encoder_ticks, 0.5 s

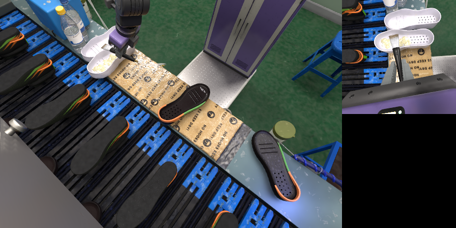R joints 67 104 -112 128 74 -82 -36, 695 -187 143, 6 -37 -93, -99 -16 0, 17. Torso joints 415. Camera 982 272 684, -35 -24 -91, -63 77 4
2809,3229,777,3505,2887,1112,1639,17,415

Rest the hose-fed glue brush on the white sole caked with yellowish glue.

2925,3260,773,3519,2836,1242,1321,0,415
